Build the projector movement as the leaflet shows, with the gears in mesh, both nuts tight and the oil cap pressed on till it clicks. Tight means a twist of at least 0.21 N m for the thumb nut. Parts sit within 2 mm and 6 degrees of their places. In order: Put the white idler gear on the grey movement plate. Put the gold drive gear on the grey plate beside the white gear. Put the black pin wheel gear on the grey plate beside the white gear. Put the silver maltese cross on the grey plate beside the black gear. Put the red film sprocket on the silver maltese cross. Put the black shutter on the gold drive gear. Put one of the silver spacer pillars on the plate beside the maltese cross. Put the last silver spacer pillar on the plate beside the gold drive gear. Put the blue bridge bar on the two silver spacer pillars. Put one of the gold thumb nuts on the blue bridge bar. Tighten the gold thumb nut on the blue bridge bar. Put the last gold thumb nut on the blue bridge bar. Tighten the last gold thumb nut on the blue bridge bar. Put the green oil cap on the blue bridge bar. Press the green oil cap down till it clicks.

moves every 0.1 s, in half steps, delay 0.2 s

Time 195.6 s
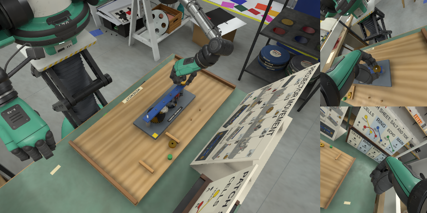C552 R440615311500600500571500430000t521544580i517548624m506544575r490540566l478538559e342595338 L523656402500600500596500473016t514470624i523435625m506442624r490457555l478459551e509595464

L506500511502518499500t512477491i498518494m499509496
Lt510484494
hold
Lt511482493i497518494m500510496
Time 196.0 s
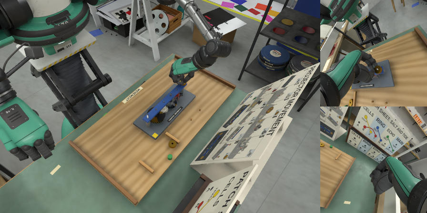C552 R439615311501600500571500430000t521544580i517548624m506544575r490540566l478538559e341595338 L522656402500600500592500461000t507456618i524438625m506446622r490457555l478459551e508595461

Li497519494
Lt510483494i497518494
Lt509492498i498512496m499504498r499501502l500501501
L512504511t507509503i499500499m500492501r500502506l501502505
